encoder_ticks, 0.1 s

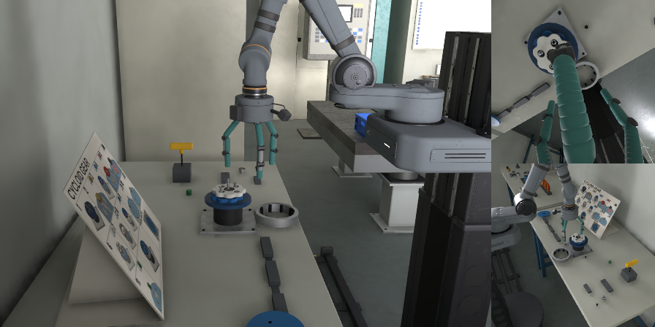R joints 13 -5 23 141 -4 19 -21, 452 -67 150, 0 0 -100, 15 -99 0, 128. Torso joints 831. Base. Camera 559 1097 532, -7 -95 -30, -100 7 2
2194,1990,2305,3654,1998,2263,1807,128,831,0,0,2048

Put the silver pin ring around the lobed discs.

2190,2013,2286,3709,2010,2221,1876,128,831,0,0,2048
